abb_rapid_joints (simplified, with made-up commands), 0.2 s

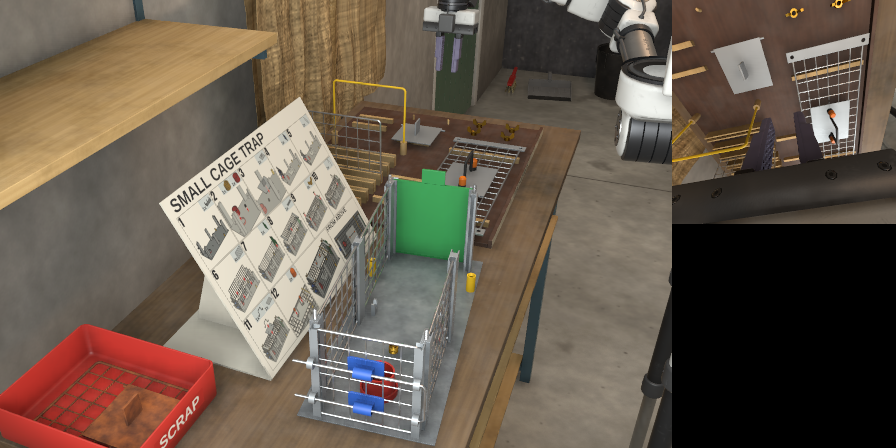R joints 82 105 -77 88 -67 102 -79, 672 -282 209, 0 13 -99, -100 -1 0, 24. Torso joints 575. Base. Camera 265 1237 732, 35 -78 -51, -92 -40 -2
MoveAbsJ [81.6,105.1,-76.6,87.6,-67.2,102.3,-79.0], v10, fine, tool0;
g_MoveTo 24.1;
Set_torso [574.8];
Set_base [0.0,0.0,0.0];

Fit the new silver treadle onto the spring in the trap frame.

MoveAbsJ [77.7,103.0,-79.3,79.5,-69.9,101.8,-84.3], v200, fine, tool0;
Set_base [0.1,0.1,0.0];
